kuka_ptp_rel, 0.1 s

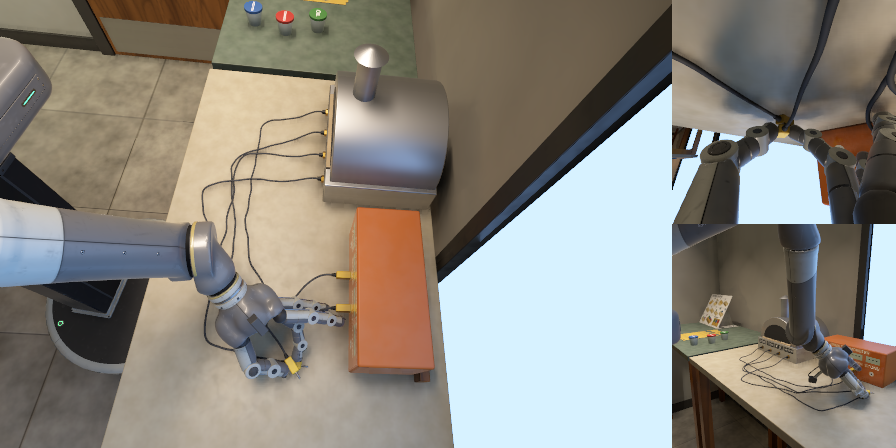R joints 46 63 35 115 49 -58 -114, 662 -218 30, 59 -40 -71, 60 80 5, 11, tips 0 -20 176, 30 116 164, 0 15 178, -30 114 166. Torso joints 905. Camera 699 -285 738, 1 46 -89, 99 15 9

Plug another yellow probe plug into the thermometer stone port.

PTP_REL {A1 0.11, A2 -0.43, A3 0.00, A4 0.24, A5 0.06, A6 0.25, A7 -0.07}
GRIP(0.0)
SET_index({index_x 0.0, index_y -2.0, index_z 1.5})
SET_ring({ring_x 0.0, ring_y -3.8, ring_z 1.9})
